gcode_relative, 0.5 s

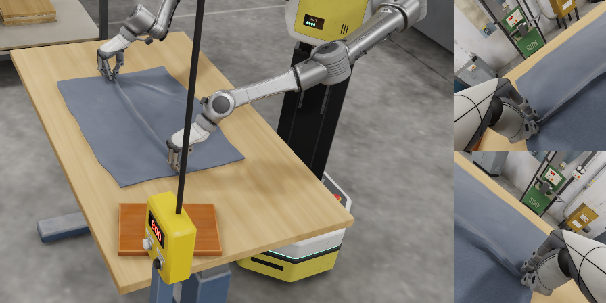R 330 -686 18, 2 -3 -100, 73 -68 3, 0, tips 16 38 135, 25 53 135, 9 54 135, -11 51 132. L 694 -288 18, 2 -2 -100, -74 68 -3, 0, tips 17 -40 135, 26 -54 136, 2 -52 134, -11 -49 130. Camera 2057 150 1143, -79 -17 -59, -30 95 13

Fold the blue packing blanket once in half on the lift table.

T1 G91 G1 X5.6 Y-1.1 Z15.4 A0.1 B0.0 C0.5 S0.0
T1 M100 (thumb) 0.5 1.6 0.4
T1 M100 (index) -0.9 -0.8 -0.2
T1 M100 (middle) 0.1 -1.1 0.3
T2 G91 G1 X2.8 Y1.1 Z14.6 A0.0 B-0.4 C0.5 S0.0
